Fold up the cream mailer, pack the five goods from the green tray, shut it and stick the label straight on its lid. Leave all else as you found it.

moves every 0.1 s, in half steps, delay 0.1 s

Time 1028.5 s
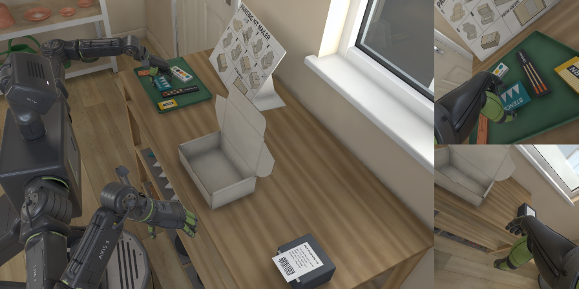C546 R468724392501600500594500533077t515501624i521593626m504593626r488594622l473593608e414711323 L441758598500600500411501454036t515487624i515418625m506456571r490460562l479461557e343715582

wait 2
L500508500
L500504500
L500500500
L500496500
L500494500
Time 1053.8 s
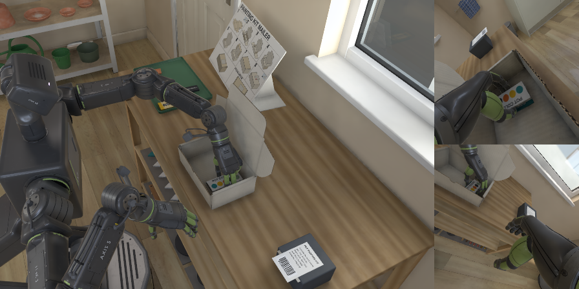C546 R469724392500600500594500533077t515501624i521593626m504593626r488594622l473593608e415711324 L504756460500600500453500588042t515483624i523426625m506426625r490458556l478458551e437709530

hold
Lt500493499i500503499m500503499r500499500
Lt500498500i500501500m500501500
Lt500501500i500499500m500499500r500501500
Lt500503500i500497500m500497500r500501500
Lt500505500i500495500m500495500
Lt500505500i500493500m500494500r500501504l501502502
Lt500505500i500495500l500501503
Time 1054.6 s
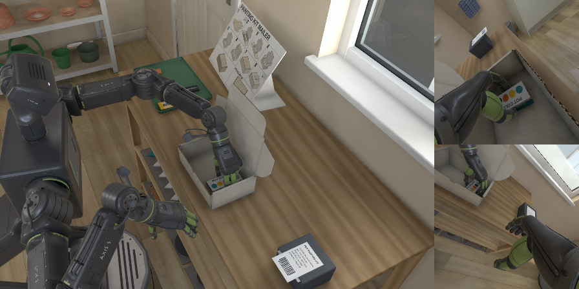C546 R469724392500600500594500533077t515501624i521593626m504593626r488594622l473593608e415711324 L505757460500600500453500588047t515486624i524423625m506423625r490458556l478458551e437710530

Lr500501507l501502506
L498492501t500499500m500498501
L496458501500498500500r500500504l500501502
L495420504500496500500l500500502
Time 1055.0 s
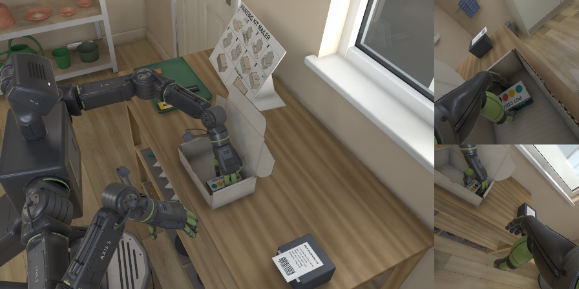C546 R469724392500600500594500533077t515501624i521593626m504593626r488594622l473593608e415711324 L504757460500600500453500588056t515490624i524419625m506419625r490460563l479460556e437710530

L489396516499492498500r500500502e491442510
L479396532499488498500e480438528
L462428561500482500500l500500501e465450560
L446468586500480500500l500500501
